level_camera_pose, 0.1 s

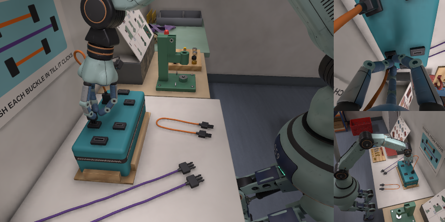R -197 333 444, -24 96 -16, 62 2 -79, 12, tips 0 3 140, 13 8 146, -14 19 145. Base. Camera 499, 0 61 80, 100 0 0
R451583361476596484562502421012t500500500i500500500m500500500 B500500500

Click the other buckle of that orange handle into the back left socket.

R451584361476596484562502421000t500514489m515478488
